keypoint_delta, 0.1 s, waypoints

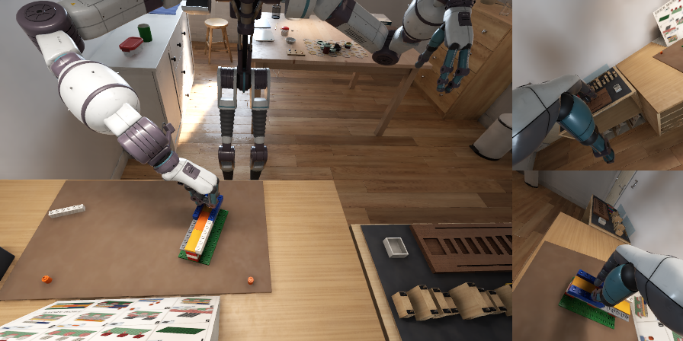R -119 620 424, 0 100 0, 96 1 -27, 0, tips 20 44 154, 24 74 155, 8 55 93. L 552 334 721, 0 100 0, -6 0 100, 119, tips 21 13 152, 30 -130 154, 6 -130 154. Base. Camera 748, 4 74 67, 100 -6 0

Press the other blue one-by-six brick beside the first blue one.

R500495501495501501504501498t500499500i500499500m500500500 L499501500501500501501500501 B499499500
